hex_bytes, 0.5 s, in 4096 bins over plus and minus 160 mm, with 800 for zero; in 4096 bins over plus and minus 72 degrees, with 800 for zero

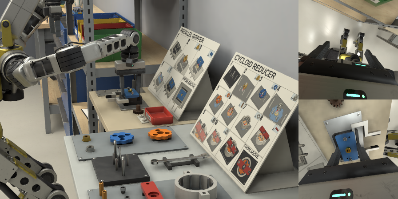R -78 535 1854, 0 100 0, -97 0 -25, 49. L -422 361 2205, 0 100 0, 38 0 -92, 110. Base. Camera 584, 0 29 96, 100 1 0

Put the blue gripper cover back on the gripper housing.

7FF8007E18008008006A2800800800800800800000800800800
